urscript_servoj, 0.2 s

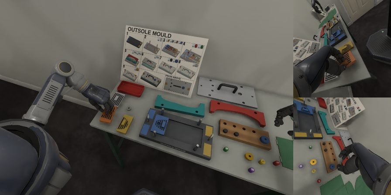R joints 67 60 -53 88 78 -92 -37, 490 -338 163, 0 0 -100, 70 71 0, 24, tips 15 27 124, 24 66 126, 6 66 125, -10 40 66, -21 39 59. L joints 79 51 -67 84 89 -102 -82, 395 339 58, 1 -6 -100, -11 99 -6, 7, tips 16 -37 123, 22 -59 125, 6 -59 124, -10 -43 56, -22 -42 51. Torso joints 570. Base. Camera 106 27 607, 60 22 -77, 34 -94 0
servoj([1.1646, 1.0389, -0.9209, 1.5433, 1.3555, -1.6032, -0.6506]) # right
rq_move(191) # right
set_thumb([0.015, 0.027, 0.124]) # right
set_index([0.024, 0.066, 0.126]) # right
set_middle([0.006, 0.066, 0.125]) # right
set_ring([-0.010, 0.040, 0.066]) # right
set_little([-0.021, 0.039, 0.059]) # right
servoj([1.3771, 0.8846, -1.1679, 1.4677, 1.5459, -1.7728, -1.4398]) # left
rq_move(235) # left
set_thumb([0.016, -0.037, 0.123]) # left
set_index([0.022, -0.059, 0.125]) # left
set_middle([0.006, -0.059, 0.124]) # left
set_ring([-0.010, -0.043, 0.056]) # left
set_little([-0.022, -0.042, 0.051]) # left
set_torso([0.570])
set_base([0.000, 0.000, 0.0000])

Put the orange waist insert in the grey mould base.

servoj([1.1645, 1.0390, -0.9209, 1.5421, 1.3558, -1.6029, -0.6514]) # right
set_ring([-0.010, 0.040, 0.065]) # right
servoj([1.3333, 0.9010, -1.1472, 1.5629, 1.5782, -1.7685, -1.3191]) # left
rq_move(255) # left
set_thumb([0.018, -0.058, 0.114]) # left
set_index([0.022, -0.047, 0.120]) # left
set_middle([0.005, -0.048, 0.118]) # left
set_ring([-0.010, -0.042, 0.056]) # left
set_little([-0.021, -0.041, 0.052]) # left
set_base([0.000, 0.000, 0.0002])
